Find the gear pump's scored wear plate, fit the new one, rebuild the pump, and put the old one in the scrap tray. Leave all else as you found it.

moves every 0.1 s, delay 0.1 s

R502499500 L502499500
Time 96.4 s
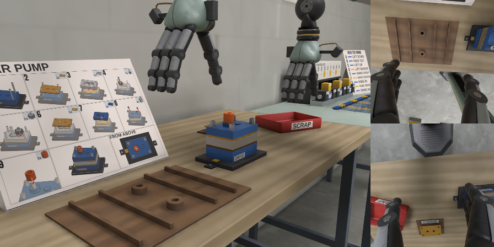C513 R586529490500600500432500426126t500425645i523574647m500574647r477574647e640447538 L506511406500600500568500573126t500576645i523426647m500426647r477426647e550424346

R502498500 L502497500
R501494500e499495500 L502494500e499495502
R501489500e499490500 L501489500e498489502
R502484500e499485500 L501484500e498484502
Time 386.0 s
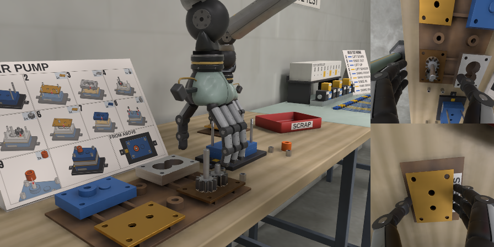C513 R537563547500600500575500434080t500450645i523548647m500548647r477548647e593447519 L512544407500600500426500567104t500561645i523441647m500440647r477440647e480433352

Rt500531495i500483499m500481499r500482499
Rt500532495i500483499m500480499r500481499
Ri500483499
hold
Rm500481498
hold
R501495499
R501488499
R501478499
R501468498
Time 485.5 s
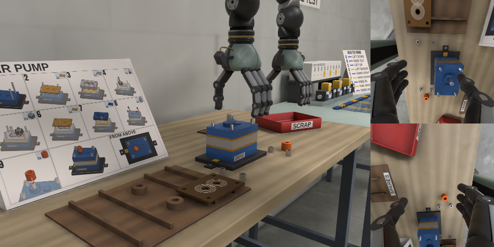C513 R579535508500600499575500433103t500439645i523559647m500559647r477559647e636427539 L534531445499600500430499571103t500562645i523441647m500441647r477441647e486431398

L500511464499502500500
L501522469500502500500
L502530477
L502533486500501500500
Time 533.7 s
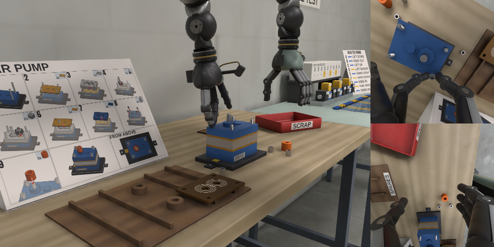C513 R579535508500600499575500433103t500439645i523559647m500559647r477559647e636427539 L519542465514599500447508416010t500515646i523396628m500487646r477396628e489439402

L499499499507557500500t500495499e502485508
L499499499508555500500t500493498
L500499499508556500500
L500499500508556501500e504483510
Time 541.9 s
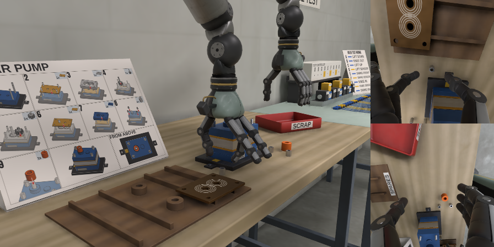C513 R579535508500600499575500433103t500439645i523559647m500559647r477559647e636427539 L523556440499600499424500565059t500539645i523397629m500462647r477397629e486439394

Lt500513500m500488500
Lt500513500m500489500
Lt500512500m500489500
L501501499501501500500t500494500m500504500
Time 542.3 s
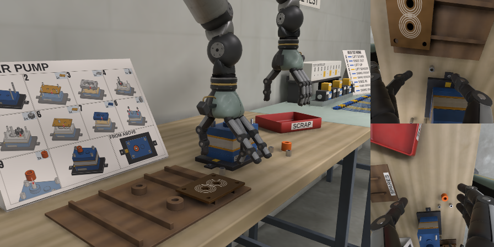C513 R579535508500600499575500433103t500439645i523559647m500559647r477559647e636427539 L523556440499600499424500565088t500553645i523397629m500448647r477397629e486439394

L501503498501503500500t500487500m500511500
L501506497500503500500t500484500m500510500
L501510498500503500500t500491500m500509500
L501512498t500497500m500509500
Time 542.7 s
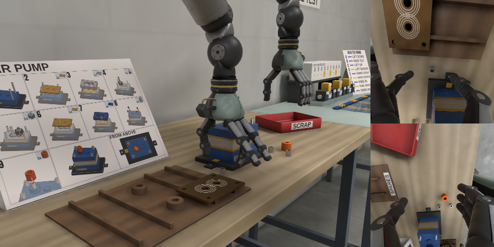C513 R579534508500600499575500433103t500439645i523559647m500559647r477559647e636427539 L523558439499600499427500568070t500543645i523397629m500455647r477397629e486441394

L501511499t500498500m500510500
L501509500t500496500m500511500
L501506499501501500500t500492500m500511500
L501504499t500490500m500512500
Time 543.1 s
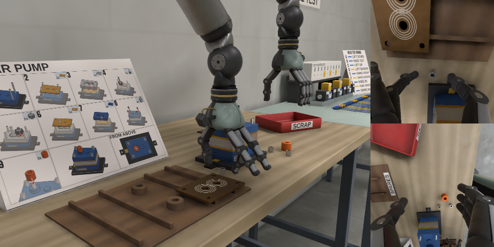C513 R579535508500600499575500433103t500439645i523559647m500559647r477559647e636427539 L524563439499600499427500569055t500540645i523397629m500467647r477397629e487444395

L500503499500500500500t500489500m500511500
L499501499t500488500m500506500
Lt500498499m500504499
Lt500494498i500502502m500511496r500503503
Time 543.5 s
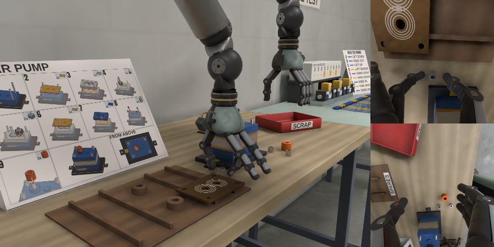C513 R579535508500600499575500433103t500439645i523559647m500559647r477559647e636427539 L523564439499600499428500569032t500528645i523397629m500478647r477397629e487445395

Lt500497500i500501500m500502500r500500501
Lt500496501
Lt500496501i500499499
Lt500495500m500501500
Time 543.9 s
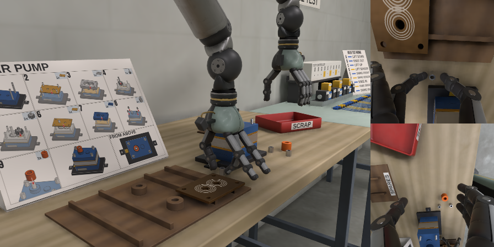C513 R579535508500600499575500433103t500439645i523559647m500559647r477559647e636427539 L523564439499600499428500569026t500525645i523401632m500481647r477398630e487445395

Lt500494500m500505500
Lt500494500
Lt500495500m500505500
Lt500494500m500505500
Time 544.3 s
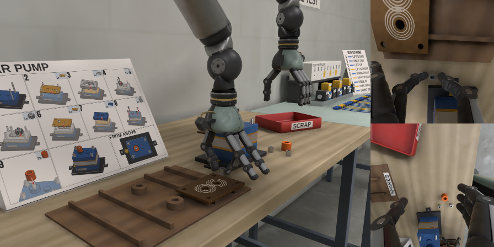C513 R579535508500600499575500433103t500439645i523559647m500559647r477559647e636427539 L523564439499600499428500569016t500518645i523399631m500485647r477399631e487445395

Lt500494500m500505500
Lt500497500m500506500
Lt500495498i500499499m500508496r500499499
Lt500490495i500502502m500517492r500502502
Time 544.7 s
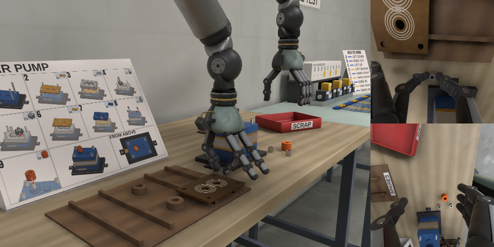C513 R579535508500600499575500433103t500439645i523559647m500559647r477559647e636427539 L523564439499600499428500569010t500515646i523399631m500488648r477399631e487444395

Lt500485493i500506505m500523488r500505504
Li500507506m500522489r500507506
Lt500485493i500508506m500523488r500507505
Lr500507505
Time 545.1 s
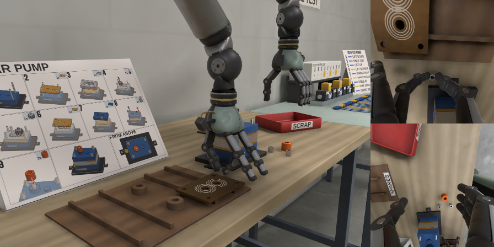C513 R579535508500600499575500433103t500439645i523559647m500559647r477559647e636427539 L523564439499600499428500569007t500514645i523405636m500489647r477405636e487445395

Li500504503r500506504
Lt500486494r500506504
L501497499
L500490499
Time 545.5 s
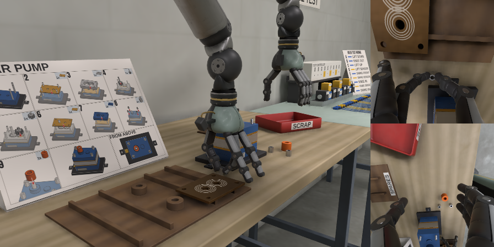C513 R579535508500600499575500433103t500439645i523559647m500559647r477559647e636427539 L523564439499600499428500569007t500514645i523411640m500489647r477412641e487444395

L500481499r500502501
L501471499
L500463499
L499458499r500502501e494472495
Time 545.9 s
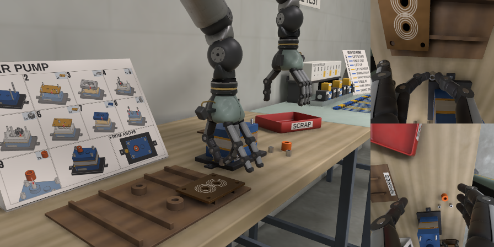C513 R579535508500600499575500433103t500439645i523559647m500559647r477559647e636427539 L523554439499600500428499569007t500514645i523411640m500489647r477415642e485437393

L499457499e495471495
L499462499500499500500e496473495
L500469499500495500500r500502501
L502476500499489500500
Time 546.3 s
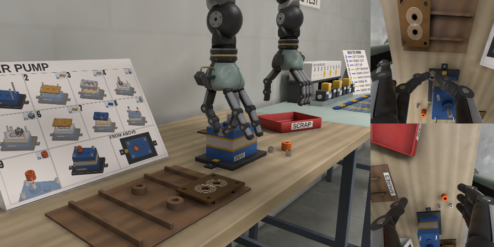C513 R579535508500600499575500433103t500439645i523559647m500559647r477559647e636427539 L523537439499600500427499568007t500514645i523411640m500489647r477417643e483426390

L503482502500482500500
L504491504500476500500
L504497505500470499500r500502501
L505500507500464499500
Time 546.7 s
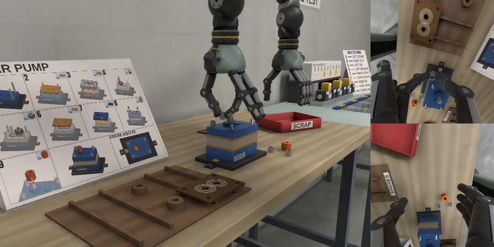C513 R579534508500600499575500433103t500439645i523559647m500559647r477559647e636427539 L524531441499600500409499542007t500514645i523411640m500489647r477418644e483425391

L505500507500459500500e502506507
L505499508500456500500e504505510
L505499509500455500500
L505500509500454500500
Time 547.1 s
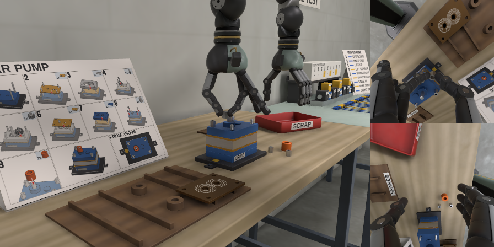C513 R579534508500600499575500433103t500439645i523559647m500559647r477559647e636427539 L525531444500600499402500481007t500514645i523411640m500489647r477419644e484428394

L505500509500453500500
L505500508500454500500e504498511
L505499508501453500500e504494511
L504499508501453500500e503501507
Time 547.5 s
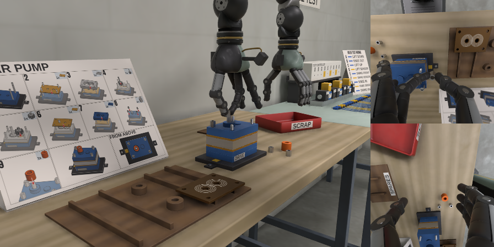C513 R579535508500600499575500433103t500439645i523559647m500559647r477559647e636427539 L527531448500600500438500422007t500514645i523411640m500489647r477419644e486429398

L504500508500453499500e502507504
L504499508500454499500e504498509
L504499507500457500500e504498509
L504499507500461500500e503504506
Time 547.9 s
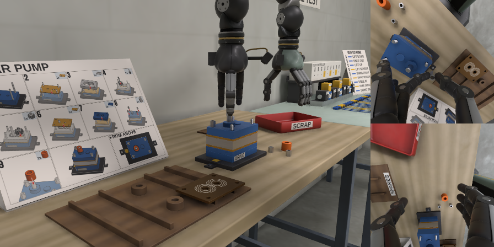C513 R579534508500600499575500433103t500439645i523559647m500559647r477559647e636427539 L529531452501600500504500400007t500514645i523411640m500489647r477419644e488430401

L504500505500468500500e503507505
L502500503500476500500e502506503
L502502501501484500500
L501506499501490500500
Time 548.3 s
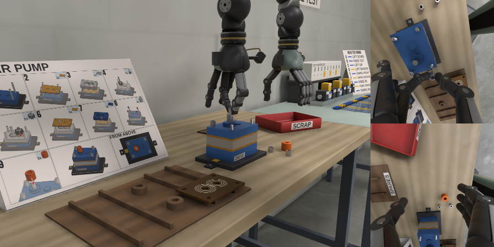C513 R579535508500600499575500433103t500439645i523559647m500559647r477559647e636427539 L531532454501600501546500411007t500514645i523411640m500489647r477419644e488433402

L500508499500495500500
L500507498500498500500
L501505498
L500503499
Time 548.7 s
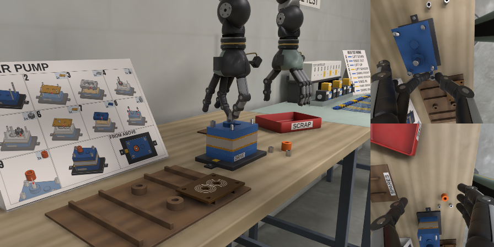C513 R579535508500600499575500433103t500439645i523559647m500559647r477559647e636427539 L531535454501600501553500415007t500514645i523411640m500489647r477419644e489435402

hold
L500500499
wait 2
Li500497498r500496497
Lr500491495
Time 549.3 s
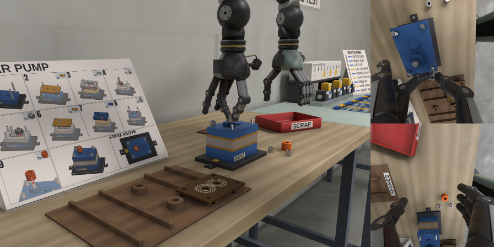C513 R579535508500600499575500433103t500439645i523559647m500559647r477559647e636427539 L531536454501600501553500415007t500514645i523411640m500489647r477419644e489435402

Li500497498r500491495
Li500497498r500491495
Li500497498r500492494
Li500497498
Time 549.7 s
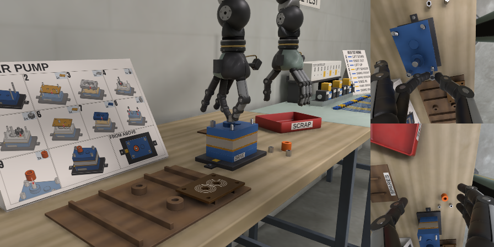C513 R579535508500600499575500433103t500439645i523559647m500559647r477559647e636427539 L531536455501600501553500415007t500514645i523407637m500489647r477408638e489435402

Li500497498r500496496
Li500497497r500492494
hold
hold
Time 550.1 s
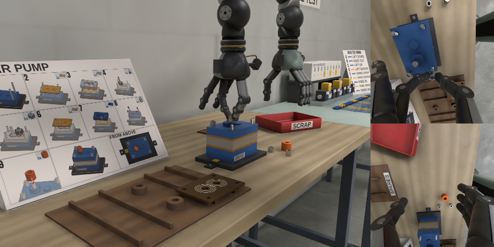C513 R579535508500600499575500433103t500439645i523559647m500559647r477559647e636427539 L531536455501600501553500415007t500514645i523405636m500489647r477400632e489435402

L502504499
L503508500
L502507501
L501504500
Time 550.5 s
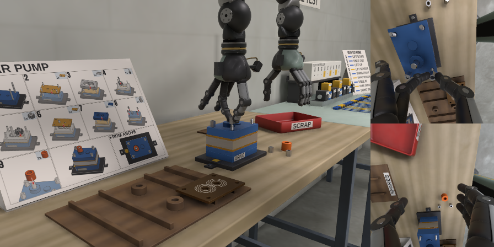C513 R579535508500600499575500433103t500439645i523559647m500559647r477559647e636427539 L532538455501600501553500415007t500514645i523407637m500489647r477398630e489437403

L501503499
L500502498
L500501498
hold
